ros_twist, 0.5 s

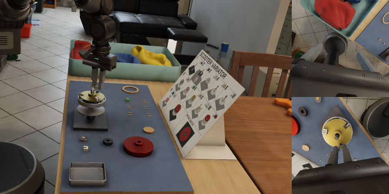R 316 -540 145, 0 0 -100, -61 79 0, 15. L 386 -28 325, 0 0 -100, 0 -100 0, 110. Base. Camera -190 -1580 623, 52 75 -40, 85 -52 13

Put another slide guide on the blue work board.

right_twist: {linear: {x: 0.000, y: -0.003, z: 0.043}, angular: {x: 0.00, y: 0.00, z: 0.00}}
right_gripper: {position: 0.013}
left_twist: {linear: {x: 0.000, y: 0.000, z: 0.000}, angular: {x: 0.00, y: 0.00, z: 0.00}}
left_gripper: {position: 0.110}
cmd_vel: {linear: {x: 0.000, y: 0.000}, angular: {z: 0.000}}
